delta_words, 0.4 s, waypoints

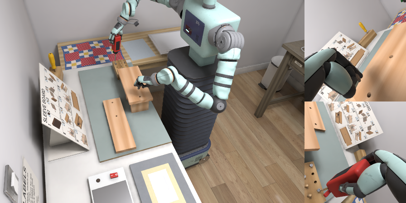R -184 771 1285, -11 99 5, -69 -3 -72, 34, tips 19 13 104, 15 61 105, 2 59 105. L -29 837 943, -32 94 14, 93 33 -13, 0, tips 18 -37 68, 14 -40 104, 5 -37 62. Base. Camera 1867, 3 70 71, 100 -5 0

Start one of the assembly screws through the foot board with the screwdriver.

R down 2 tipaway 0 close 15t501550474i502467485m502481492 L right 0t500500500i500501500m500500500 B500500500
